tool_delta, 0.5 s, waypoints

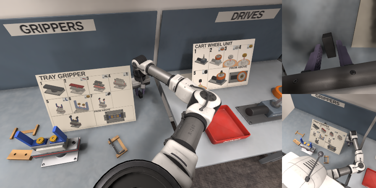R -6 596 558, 0 100 0, -91 0 -41, 32. Base. Camera 624, 0 74 68, 100 0 0

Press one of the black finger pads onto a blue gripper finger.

R500501512500499500499 B500500500
